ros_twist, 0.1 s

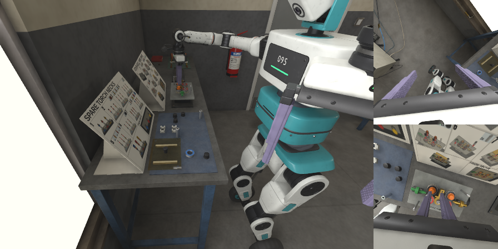R 447 -494 139, 1 0 -100, 10 -100 0, 27. L 306 378 323, 0 0 -100, 76 -65 0, 128. Base. Camera 532 523 542, -11 -80 -59, -99 13 1

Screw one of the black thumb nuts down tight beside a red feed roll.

right_twist: {linear: {x: 0.007, y: 0.209, z: -0.009}, angular: {x: 0.01, y: 0.02, z: 0.65}}
right_gripper: {position: 0.027}
left_twist: {linear: {x: 0.000, y: 0.000, z: 0.000}, angular: {x: 0.00, y: 0.00, z: 0.00}}
left_gripper: {position: 0.128}
cmd_vel: {linear: {x: 0.000, y: 0.000}, angular: {z: 0.00}}
